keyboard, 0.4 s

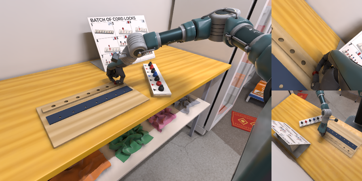R -81 349 613, 1 100 0, -81 1 59, 1, tips 18 34 106, 18 56 108, 7 44 68, -10 40 61, -21 40 55. Base. Camera 367, 2 53 84, 100 -4 0

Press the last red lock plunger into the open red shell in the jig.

> d4 r27 w2 e4 x1 middle 0 0 -3 ring 0 1 -2 little 0 0 -2
